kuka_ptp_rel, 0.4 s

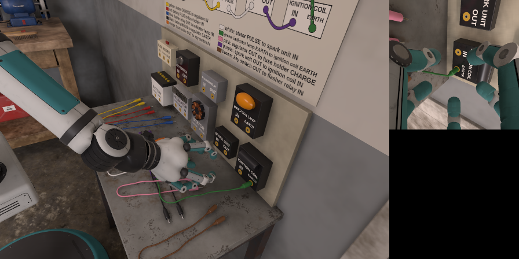R joints 58 8 124 91 34 -67, 483 -410 120, 81 -23 -54, 12 -83 54, 60, tips 0 -38 146, 36 -12 146, 22 31 146, -23 31 146, -36 -12 146. Torso joints 482. Base. Camera 145 -693 553, 59 55 -59, 71 -70 5

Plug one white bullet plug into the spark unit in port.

PTP_REL {A1 -1.91, A2 -2.84, A3 2.53, A4 -1.27, A5 -2.16, A6 17.76}
GRIP(60.4)
